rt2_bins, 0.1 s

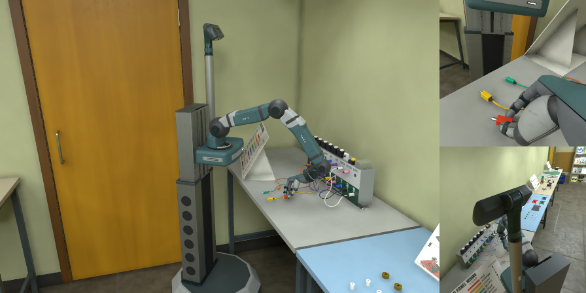R 445 -57 28, -34 -43 -84, -77 64 -2, 0, tips 16 36 123, 17 57 124, 7 44 64. Base. Camera 742 -1708 812, -36 89 -30, 93 36 -3

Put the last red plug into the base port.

0 128 138 134 113 118 122 255 128 128 128 128 128 128 128 128 128 128 128 128
